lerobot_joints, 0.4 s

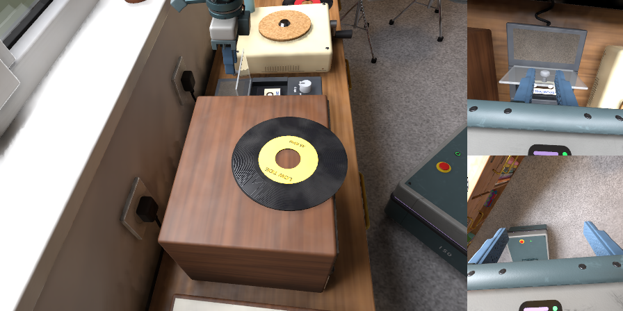R joints 48 0 68 0 -116 0, 725 -239 364, 0 0 -100, 0 -100 0, 110. L joints 23 40 56 35 -83 24, 556 655 169, 4 4 -100, 71 -71 0, 28. Torso joints 916. Camera 60 955 598, 54 -28 -80, -60 -79 -14
{"right_j1.pos": 48.0, "right_j2.pos": 0.1, "right_j3.pos": 67.8, "right_j4.pos": 0.0, "right_j5.pos": -115.6, "right_j6.pos": 0.0, "right_grip.pos": 100, "left_j1.pos": 23.4, "left_j2.pos": 40.3, "left_j3.pos": 56.2, "left_j4.pos": 35.2, "left_j5.pos": -83.3, "left_j6.pos": 24.1, "left_grip.pos": 25, "t1.pos": 915.8}

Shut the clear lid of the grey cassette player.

{"right_j1.pos": 48.0, "right_j2.pos": 0.1, "right_j3.pos": 67.8, "right_j4.pos": 0.0, "right_j5.pos": -115.6, "right_j6.pos": 0.0, "right_grip.pos": 100, "left_j1.pos": 23.7, "left_j2.pos": 39.5, "left_j3.pos": 54.4, "left_j4.pos": 34.6, "left_j5.pos": -81.7, "left_j6.pos": 23.4, "left_grip.pos": 25, "t1.pos": 915.8}
